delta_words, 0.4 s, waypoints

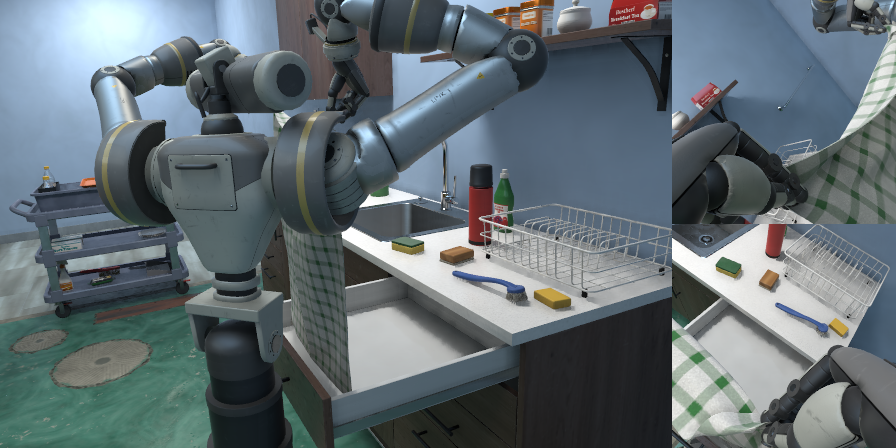R -5 44 969, -49 87 5, 79 41 46, 0, tips 12 30 105, 20 39 104, 5 38 105, -8 36 47, -18 35 43. L -168 10 1339, 32 94 -13, -88 34 33, 0, tips 13 -42 104, 20 -38 104, 6 -43 108, -9 -36 47, -18 -35 43. Camera 1425, -1 25 97, 100 6 0

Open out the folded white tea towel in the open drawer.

R right 48 down 26 away 21 tipaway 0t503527488i495489495m498488492r500500500l501499501 L right 48 down 25 away 20 tipaway 0t502478489i496508496m498516490r500500500l500500500
